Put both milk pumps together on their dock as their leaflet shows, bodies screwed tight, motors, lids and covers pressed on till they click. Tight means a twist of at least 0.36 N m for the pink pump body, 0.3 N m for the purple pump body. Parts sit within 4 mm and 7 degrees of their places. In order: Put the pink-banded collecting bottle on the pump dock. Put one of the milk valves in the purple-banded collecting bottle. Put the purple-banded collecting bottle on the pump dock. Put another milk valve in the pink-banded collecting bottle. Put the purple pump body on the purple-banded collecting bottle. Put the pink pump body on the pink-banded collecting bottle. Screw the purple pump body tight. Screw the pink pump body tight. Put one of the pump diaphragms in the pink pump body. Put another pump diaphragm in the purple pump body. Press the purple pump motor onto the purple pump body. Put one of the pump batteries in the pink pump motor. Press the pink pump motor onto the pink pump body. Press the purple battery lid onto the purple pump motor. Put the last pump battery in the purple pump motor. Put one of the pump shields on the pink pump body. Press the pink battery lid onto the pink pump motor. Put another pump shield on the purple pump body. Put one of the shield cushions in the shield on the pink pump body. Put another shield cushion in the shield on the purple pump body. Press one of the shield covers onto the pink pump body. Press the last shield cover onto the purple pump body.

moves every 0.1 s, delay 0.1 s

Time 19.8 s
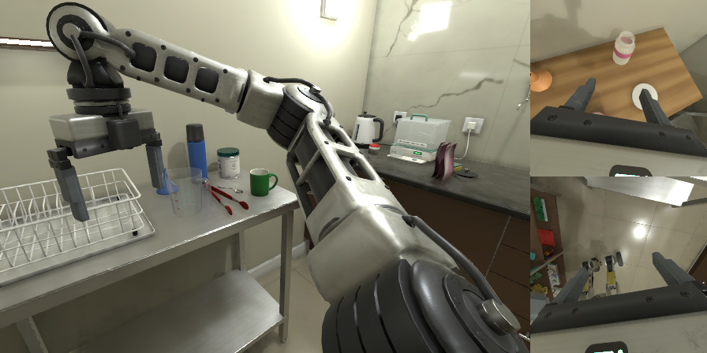C521 R446542333500600500549500587110e509513346 L308578189433575495493500600076e400530150 E438521

B540500507
B534501505
B529501504
B523500504
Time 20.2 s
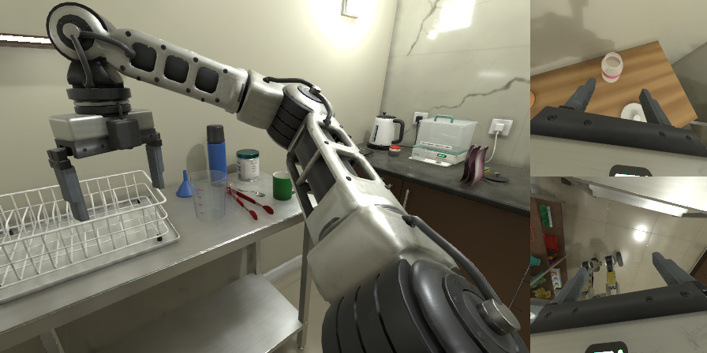C521 R446542333500600500549500587110e511513345 L308578189433575495493500600076e401530149 E438521

B517500503
B510500502
hold
hold
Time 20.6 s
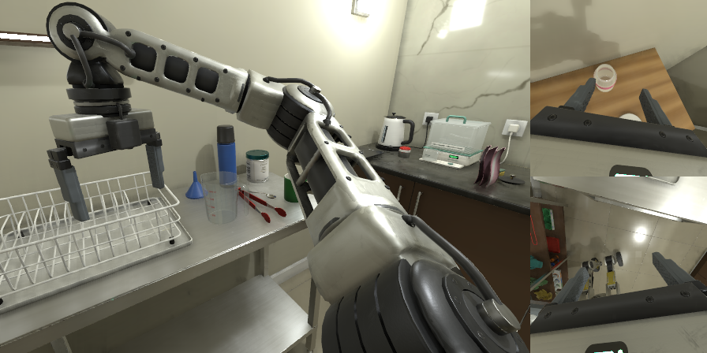C521 R446542333500600500549500587110e512513344 L308578189434575495493500600076e403530149 E438521

hold
hold
hold
E505501
E520505
